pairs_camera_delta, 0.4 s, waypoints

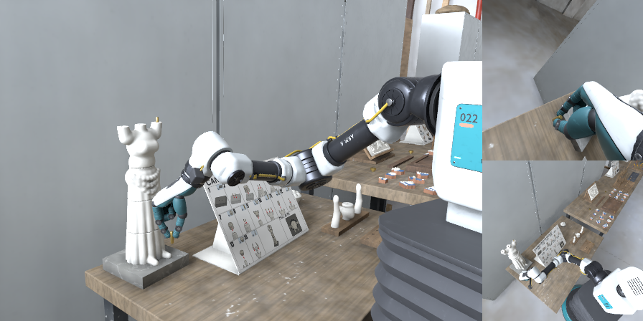R -166 171 929, 2 96 27, -100 0 7, 0, tips 16 36 124, 17 54 125, 7 45 62, -10 43 56, -22 42 51. Base. Camera 585, 1 -97 -22

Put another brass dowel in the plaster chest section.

position x=-64 y=-134 z=+30 rotation rx=+1.8 ry=+12.3 rz=+1.4 thumb thumb_x=+1 thumb_y=+9 thumb_z=-3 index index_x=+1 index_y=-8 index_z=-3 middle middle_x=+0 middle_y=-1 middle_z=+0 ring ring_x=+0 ring_y=-1 ring_z=+0 little little_x=+0 little_y=+0 little_z=+0 | base forward=+0 left=+0 turn_left=+0.0
